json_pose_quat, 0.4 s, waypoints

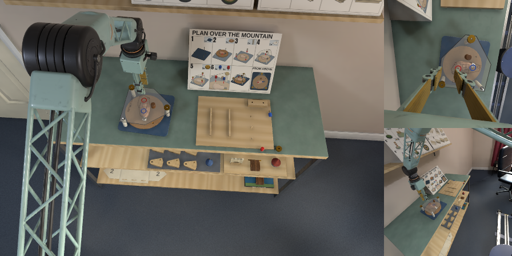R 972 -31 953, 1 0 -100, -99 10 -1, 43. Base. Camera 219 -289 2021, 46 2 -89, 6 -100 1
{"arm": {"position": [0.972, -0.031, 0.953], "rotation": [0.006, -0.671, 0.742, -0.003], "gripper": 0.043}, "base": [0.000, 0.000, 0.000]}

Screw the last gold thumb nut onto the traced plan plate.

{"arm": {"position": [0.935, -0.139, 0.958], "rotation": [0.000, -0.819, 0.574, 0.002]}}
